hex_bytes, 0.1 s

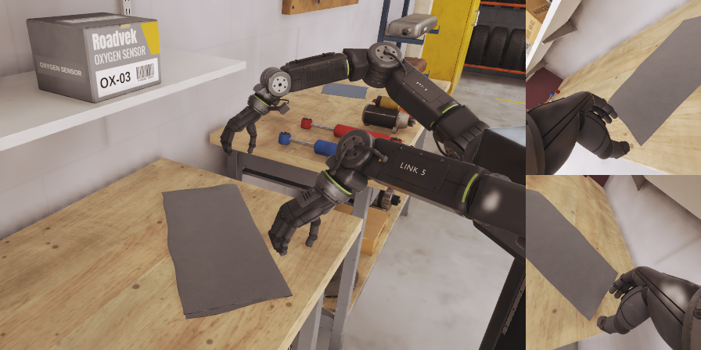R -37 450 1030, 1 100 1, -93 1 -37, 40, tips 13 13 104, 18 66 105, 3 66 106, -10 66 102, -23 68 92. L 81 450 627, 0 100 0, 98 0 18, 40, tips 13 -13 104, 18 -66 105, 3 -65 105, -10 -67 102, -23 -68 92. Camera 1465, 2 45 89, 100 -5 0

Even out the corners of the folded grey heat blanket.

done
